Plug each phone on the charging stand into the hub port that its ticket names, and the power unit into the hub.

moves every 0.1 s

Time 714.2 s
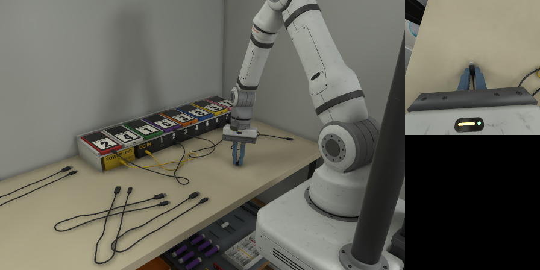C525 R532647507497598483403501526011e555507479

R501479506500506500500
R502473508500509500500
R502470515500514500500
R503472521500517500500
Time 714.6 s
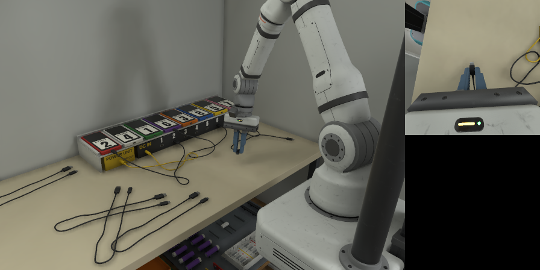C525 R532637510494599484407501537011e559502474

R503478527500519500500
R504483528500520500500
R504487528499520500500
R506489529500520500500
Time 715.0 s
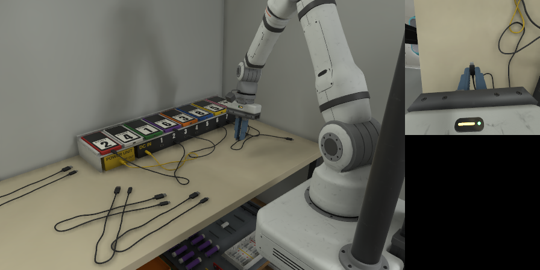C525 R534629522490598486423501564011e564501475

R506492529500520500500
R506493528500520500500
R505494528500520500500
R505494529501520500500
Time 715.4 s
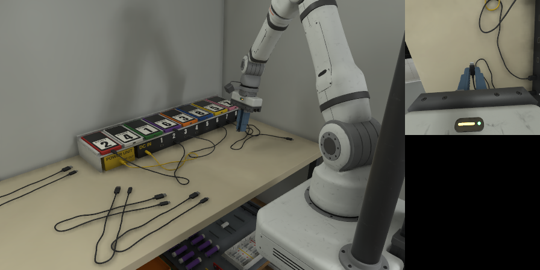C525 R536626534486598489444501583011e566502478

R505495529501520500500
R506495529500520500500
R506496529500520500500
R507496529500520500500
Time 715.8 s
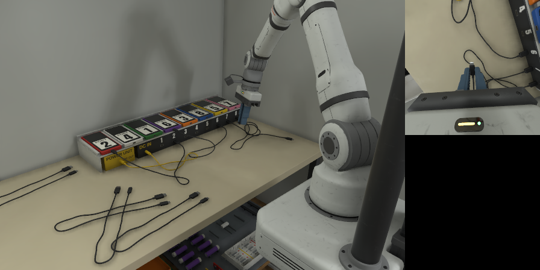C525 R539624546484598493469501595011e568505482

R508497529500520500500
R509498529500520500500
R510501529501520500500
R510502528501519500500
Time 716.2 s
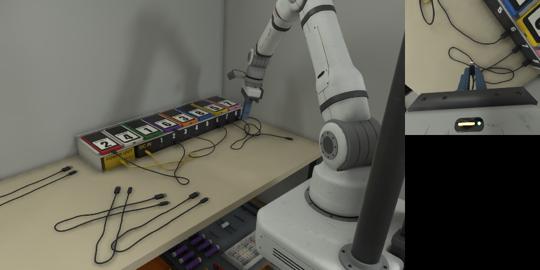C525 R542624557482598498496501600011e570508487

R510501528500519500500
R509501528500520500500
R509501528500520500500
R509502528501520500500
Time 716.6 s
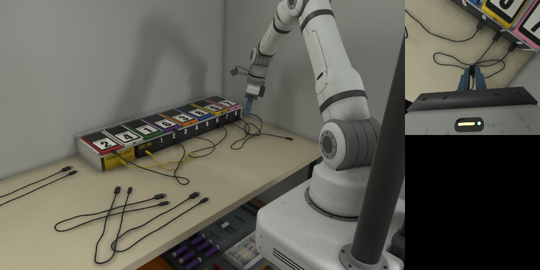C525 R545625567482598502520501598011e571512492

R509502528500520500500
R508503528500520500500
R505505528500520500500
R502506528501520499500
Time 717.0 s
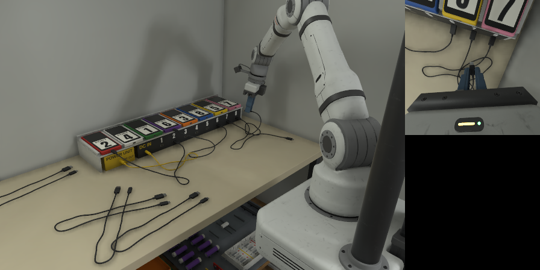C525 R549626580484598507549502587011e572518497

R499508527501520499500
R495509527501519500500
R490509528500517500500
R486507527500514500500
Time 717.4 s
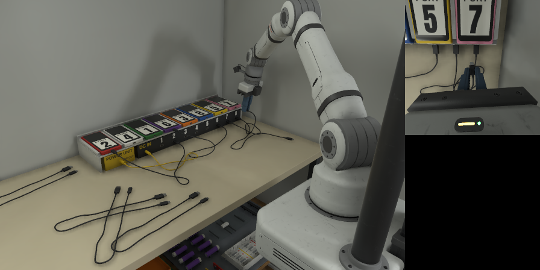C525 R547629590487599511568501574011e570526504

R486504521500510500500
R490502513501506500500
R495501506
hold
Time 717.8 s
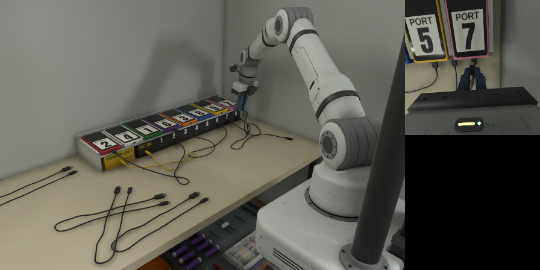C525 R542631596488599513575501566011e567531507

hold
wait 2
R499499501
R499500502500500501500
R498500503
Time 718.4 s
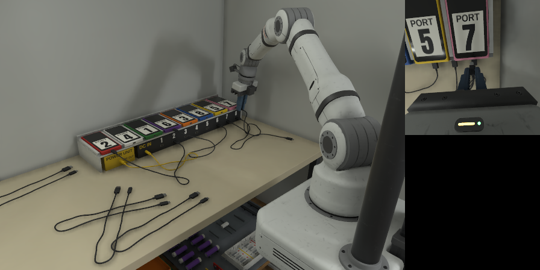C525 R542630596488598513575501567011e567532507

R499501503
R498500502
R499500502
R499499502
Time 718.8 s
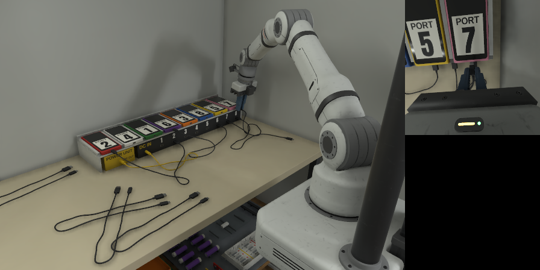C525 R542631598487598513575501567011e567533508

R499499502
hold
R498499501500500500500
R498499502
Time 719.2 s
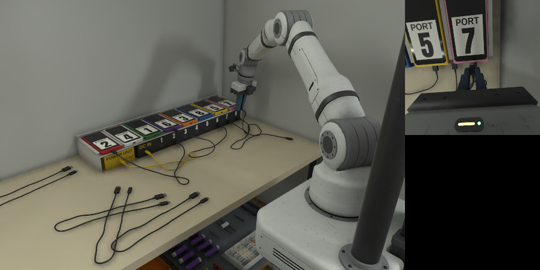C525 R541631598487598512575501567011e567533508

R498499502
R498499502
R498499503
hold
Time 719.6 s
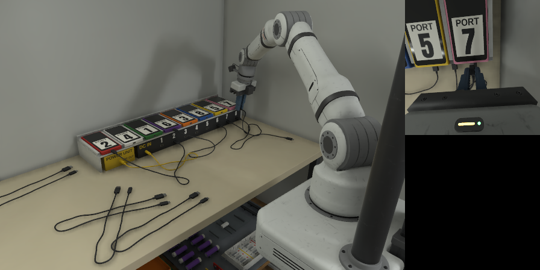C525 R541631598488599512575501567011e567534508

R497499503
R496499503
hold
R496500504
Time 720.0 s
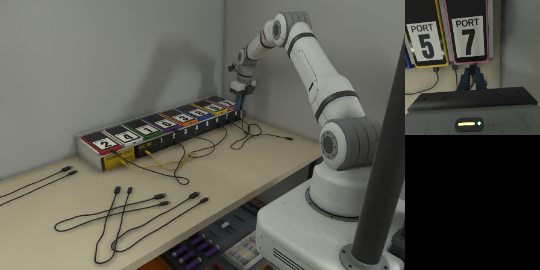C525 R541631598488599511575501566011e566535509

R496500504
hold
hold
hold
R499499501
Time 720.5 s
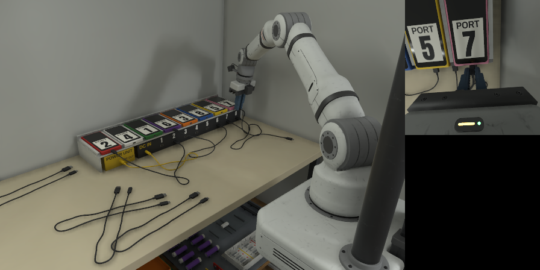C525 R540631599488599512575501566011e566535509

R501499500
R501499499
R502499498
hold
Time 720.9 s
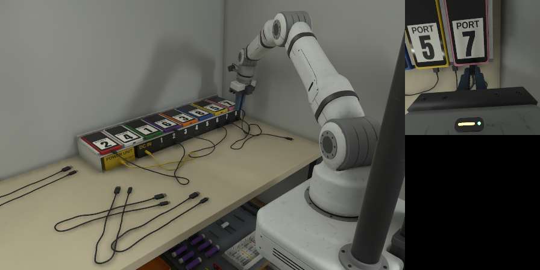C525 R541631599487598512575501567011e566534508

hold
hold
R500500500
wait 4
R500499500500500500515
R500499500500500500513
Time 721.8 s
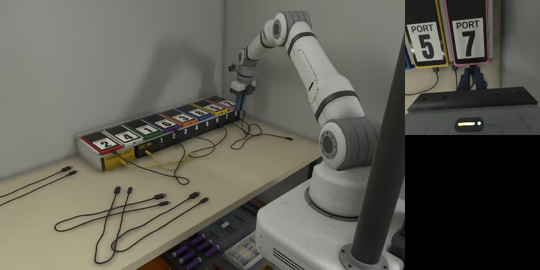C525 R541631599487598512575501567011e567534508

hold
hold
hold
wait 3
R501495498500500500504
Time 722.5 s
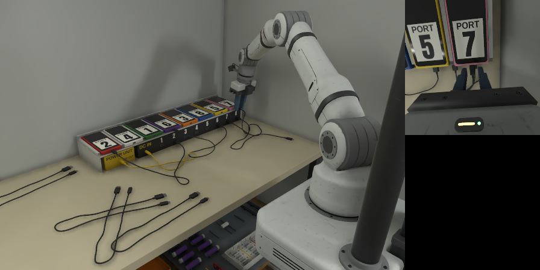C525 R541631599487598512575501567024e567534508

R502489495
R502484485500503500500
R500484473500505500500
R495486459500508500500
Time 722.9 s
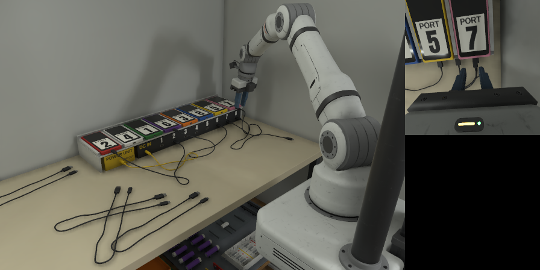C525 R541626595488598513576501565028e567527504

R492488451500510500500
R487492448499512500500
R483495450499514500500
R479499453499516500500
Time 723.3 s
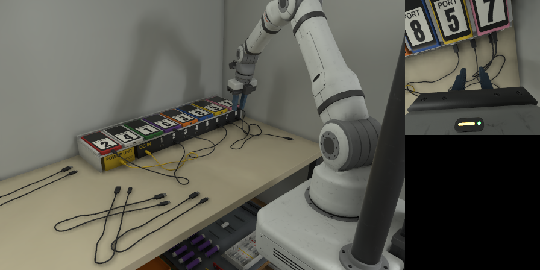C525 R536622574490598515586501551028e565513491

R477500455500518500500
R475501457500519500500
R474500458500520500500
R474499457499520500500
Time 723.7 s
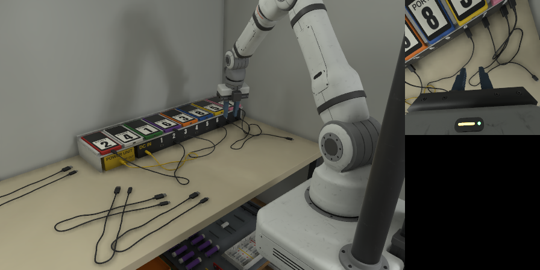C525 R528623558493598517595501530028e560506480

R474498455499520500500
R473499454499519500500
R472501454500519500500
R472503454500520500500
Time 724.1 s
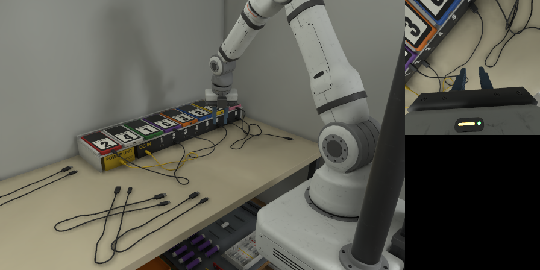C525 R516622538499598518600501500028e554502471

R472503454500520500500
R472502454499520500500
R472502454499519501500
R473501455499520501500
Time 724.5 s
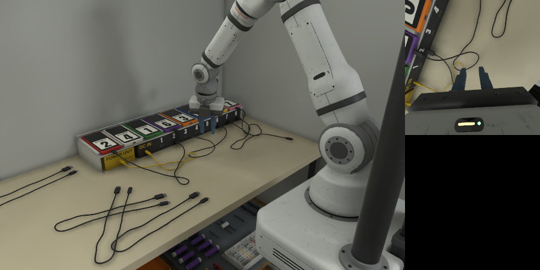C525 R505623520504598517596501473028e548500462

R474501455500520500500
R473500455500520500500
R472501455500519500500
R472501456499519501500
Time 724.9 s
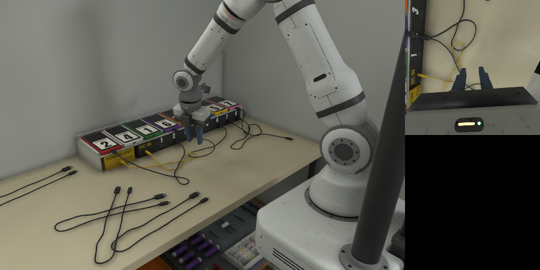C525 R495624504508598516587501451028e541500455

R472502457499520501500
R473502456499520500500
R474504455500519500500
R473505454500519500500
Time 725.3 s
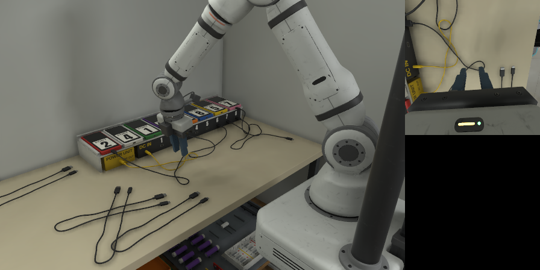C525 R483625484512598513569501427028e535501448

R473508455500518500500
R475516458499516500500
R478525461499513501500
R482529467500510501500
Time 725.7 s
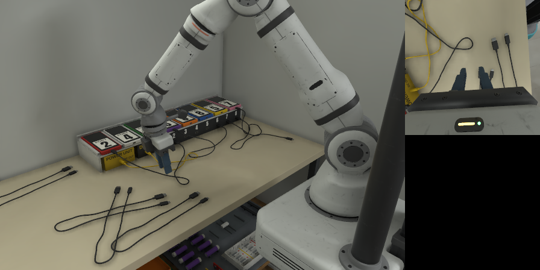C525 R473631467515598510551501414028e525506442

R485528472500507500500
R491523483500504500500
R496517493
hold
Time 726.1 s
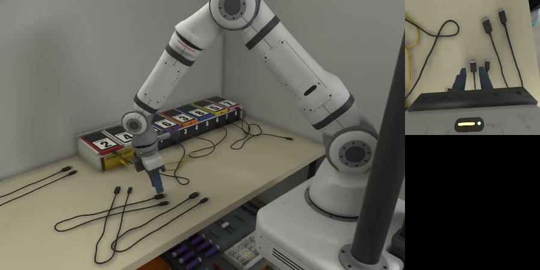C525 R469640459516598509544502410028e518512440

R501503500
hold
hold
hold
hold
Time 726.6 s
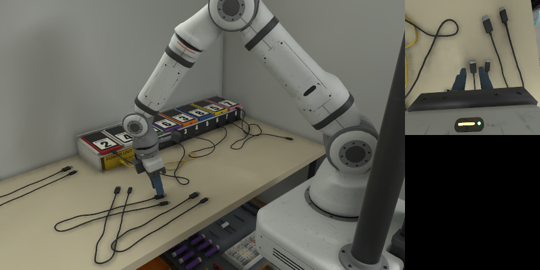C525 R469641459515598509545502410028e517512440

R500501500
R500503500
R500506500
R500507500
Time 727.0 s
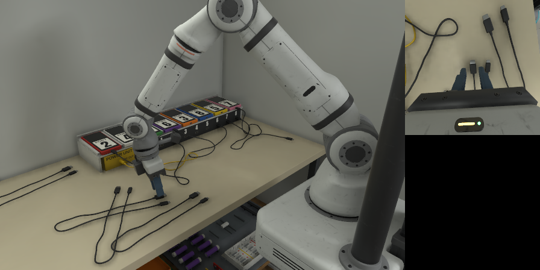C525 R469643459515598509545501411028e517513440

R500507500
R500506500
R500505500
R500505500
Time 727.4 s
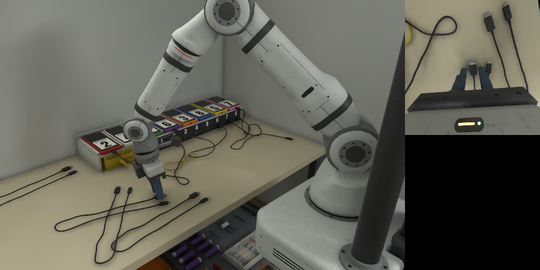C525 R469645459515598509545502411028e515515441

R500506500
R500505500
R499504500
hold
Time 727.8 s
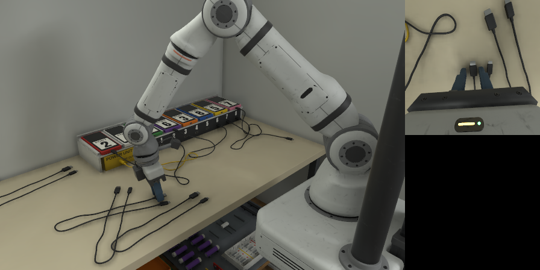C525 R469647459515598509545502411028e514516441

hold
R500500499500500500472
hold
hold
hold
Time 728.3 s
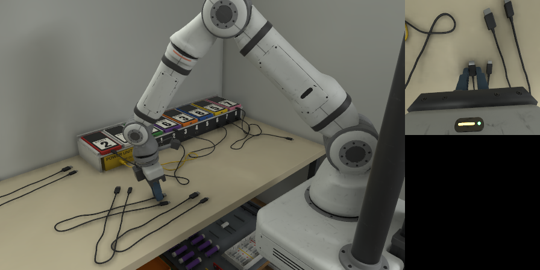C525 R468647459515598509545501411016e514516441

hold
hold
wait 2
R501496502500499500500
R502491504500498500500
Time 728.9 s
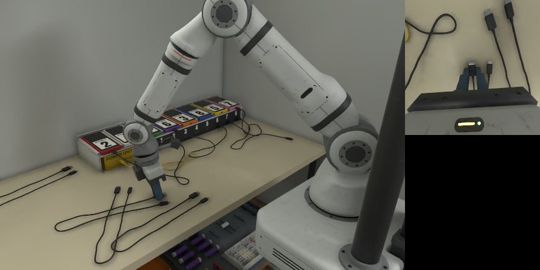C525 R469647459515598509545501411015e514516441

R505483508500495500500
R508476511500492500500
R514473517500488500500
R520475522500485500500
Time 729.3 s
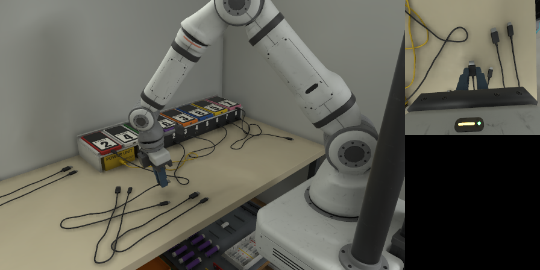C525 R473637465513598511556502417015e521510442

R524481528500483500500
R525487530500482499500
R525491533500482499500
R523493535500482500500
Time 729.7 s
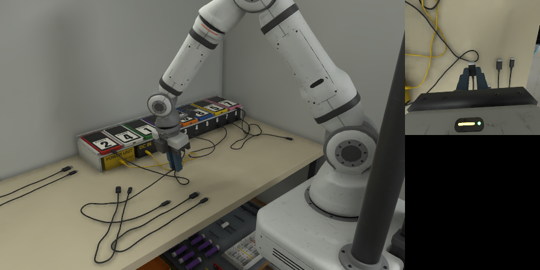C525 R481632476511598513573501431015e530504446

R524492535500482500500
R524491534501482500500
R525492533501482500500
R525494533501481500500
